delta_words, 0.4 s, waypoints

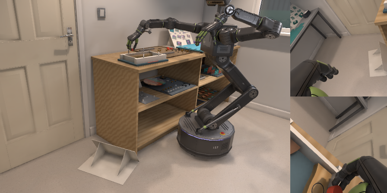R -99 328 1917, -14 97 19, -78 1 -63, 21, tips 15 30 124, 23 66 125, 6 66 125, -9 40 59, -20 38 54. L 383 197 1419, 0 100 0, 99 0 12, 96, tips 15 12 123, 21 -106 124, 4 -106 125, -13 -107 122, -28 -104 102. Base. Camera 1254, 1 37 93, 100 -3 0

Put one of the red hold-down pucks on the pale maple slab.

R left 6 down 18 near 10 ccw 3 tipleft 1 close 15t501511496i499494499m500494498r500500500l500500500 L right 1 away 1 tipaway 0 B500500500
